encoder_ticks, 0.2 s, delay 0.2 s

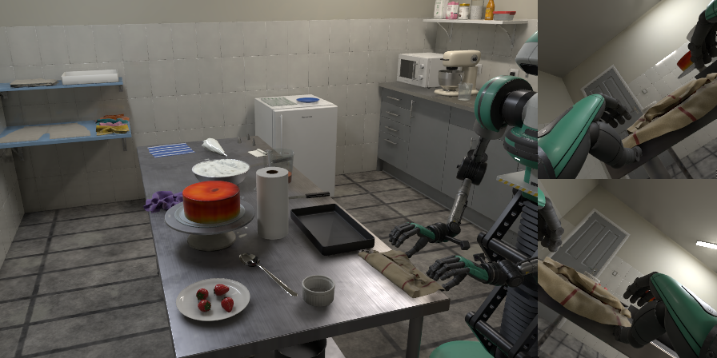R joints -5 23 -40 91 -113 -41 129, 463 -90 860, 86 10 -50, 50 6 86, 48, tips 15 15 124, 21 78 125, 4 78 125, -13 79 122, -28 81 109. L joints -15 2 -14 89 12 26 -14, 470 95 855, 86 -13 -50, -49 8 -87, 48, tips 15 -15 125, 21 -78 126, 4 -78 125, -13 -78 122, -28 -81 109. Torso joints 355. Base. Camera 1298 1045 1594, -30 -89 -34, -94 33 -1
1990,2305,1594,3082,767,1581,3520,48,15,15,124,21,78,125,4,78,125,-13,79,122,-28,81,109,1876,2073,1884,3061,2181,2341,1894,48,15,-15,125,21,-78,126,4,-78,125,-13,-78,122,-28,-81,109,355,0,0,2048

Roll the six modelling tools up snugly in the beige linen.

1980,2309,1598,3099,772,1585,3508,47,15,16,124,21,78,125,4,78,125,-13,79,122,-28,81,109,1859,2073,1885,3087,2181,2332,1890,48,15,-15,125,21,-78,126,4,-78,125,-13,-79,122,-27,-81,109,355,0,0,2048
